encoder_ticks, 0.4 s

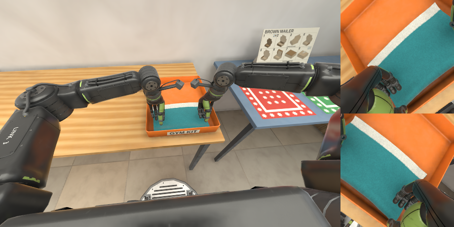R joints 105 51 -113 111 93 -71 55, 405 -198 81, -54 2 -84, 84 8 -54, 31, tips 15 24 124, 21 70 125, 4 70 125, -12 70 122, -28 72 109. L joints 84 21 -86 100 80 -88 75, 408 7 80, -53 -1 -85, -84 8 53, 31, tips 15 -24 124, 21 -70 125, 4 -70 125, -13 -71 121, -28 -73 109. Torso joints 364. Base. Head -5 52. Camera 98 -8 526, 61 -5 -79, -9 -100 0
3243,2626,761,3306,3108,1245,2673,31,15,24,124,21,70,125,4,70,125,-12,70,122,-28,72,109,3001,2290,1067,3182,2963,1046,2898,31,15,-24,124,21,-70,125,4,-70,125,-13,-71,121,-28,-73,109,364,0,0,2048,1990,2639

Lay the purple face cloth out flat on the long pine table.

3288,2660,787,3352,3074,1242,2696,32,15,24,124,21,70,125,4,70,125,-12,71,121,-28,72,109,3052,2302,1079,3226,2941,1039,2929,32,15,-23,124,21,-70,125,4,-71,126,-13,-71,121,-28,-73,109,364,0,0,2048,1990,2639
